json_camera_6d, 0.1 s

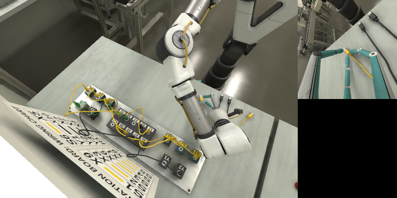R 276 12 727, 2 -42 91, 0 91 42, 22, tips 0 -22 200, 13 8 199, -13 8 199. Base. Camera 688, -2 -46 -89
{"arm": {"position": [0.276, 0.012, 0.727], "rotation": [1.000, 0.005, -0.023, 0.005, 0.907, 0.422], "gripper": 0.022, "thumb": [0.000, -0.022, 0.200], "index": [0.013, 0.008, 0.199], "middle": [-0.013, 0.008, 0.199]}, "base": [0.000, 0.000, 0.000]}

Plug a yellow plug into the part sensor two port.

{"arm": {"position": [0.273, 0.010, 0.740], "rotation": [1.000, 0.007, -0.024, 0.004, 0.907, 0.421], "gripper": 0.022, "thumb": [0.000, -0.022, 0.200], "index": [0.014, 0.008, 0.199], "middle": [-0.014, 0.007, 0.200]}, "base": [0.000, 0.000, 0.000]}
